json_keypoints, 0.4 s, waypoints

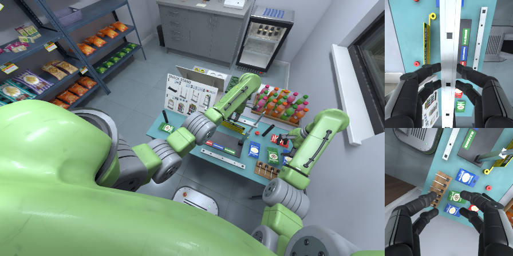R 509 -303 302, 0 1 -100, 90 44 0, 42, tips 19 -29 146, 18 29 147, -18 28 146, -18 -29 146. L 607 -16 287, 0 0 -100, -100 1 0, 21, tips 18 18 146, 18 -19 146, -18 -19 146, -18 18 145. Base. Camera 97 25 915, 47 21 -86, 40 -92 0
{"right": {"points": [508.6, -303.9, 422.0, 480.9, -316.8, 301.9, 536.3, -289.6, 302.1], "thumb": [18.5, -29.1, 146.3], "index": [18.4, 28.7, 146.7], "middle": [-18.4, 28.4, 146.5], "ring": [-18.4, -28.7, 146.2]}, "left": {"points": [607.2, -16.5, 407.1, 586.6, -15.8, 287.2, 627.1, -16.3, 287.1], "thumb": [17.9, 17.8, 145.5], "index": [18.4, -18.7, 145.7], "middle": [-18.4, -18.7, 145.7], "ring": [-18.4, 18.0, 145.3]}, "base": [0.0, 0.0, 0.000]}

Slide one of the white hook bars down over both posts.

{"right": {"points": [508.5, -303.5, 422.2, 481.0, -316.5, 302.1, 536.1, -289.4, 302.2], "thumb": [18.5, -28.5, 147.0], "index": [18.4, 28.9, 146.8], "middle": [-18.4, 28.6, 146.5], "ring": [-18.4, -28.9, 146.3]}, "left": {"points": [605.9, -17.2, 371.3, 593.1, -16.5, 251.3, 618.7, -16.8, 251.3], "thumb": [18.6, -15.1, 126.6], "index": [19.4, 28.2, 113.7], "middle": [-17.4, 27.4, 114.7], "ring": [-17.4, -25.9, 117.3]}, "base": [-0.2, 0.1, 0.000]}
